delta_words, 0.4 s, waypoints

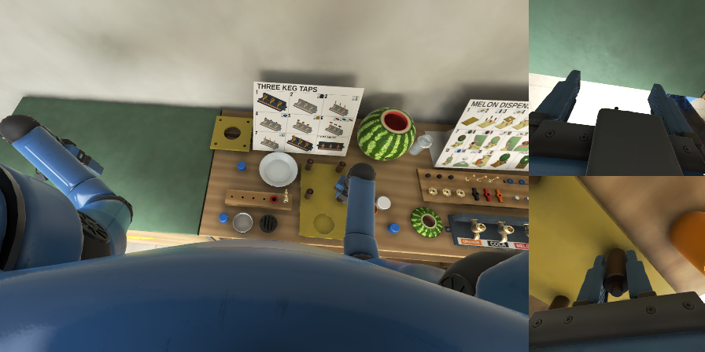R 310 908 311, 1 100 0, 80 -1 -60, 27. L -601 717 344, 0 100 0, 100 0 -9, 94. Base. Camera 954, 0 91 41, 100 0 0

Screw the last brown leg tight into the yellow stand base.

R right 0 tipaway 1 cw 54 close 6 L right 0 B500500500
